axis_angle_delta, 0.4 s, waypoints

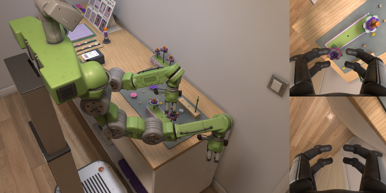R 516 -500 79, 0 0 -100, 74 67 0, 25, tips 19 -21 131, 18 20 131, -18 20 131, -18 -20 131. L 474 -205 188, 1 4 -100, 62 78 4, 35, tips 18 25 131, 18 -25 130, -18 -26 130, -18 25 131. Base. Camera -178 -898 1180, 42 59 -69, 82 -57 0

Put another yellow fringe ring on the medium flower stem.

right position: 9.0 7.7 1.2; rotation: 0.04 -0.47 -0.88 2.1; gripper: 2.5; thumb: 0.0 0.0 0.0; index: 0.0 0.0 0.0; middle: 0.0 0.0 0.0; ring: 0.0 0.1 0.0
left position: 8.1 8.5 0.1; rotation: -0.07 0.05 -1.00 18.5; gripper: 2.9; thumb: 0.0 -0.1 0.0; index: 0.0 0.3 0.0; middle: 0.0 0.2 0.1; ring: 0.0 -0.3 0.0
base: 0.0 0.0 0.0
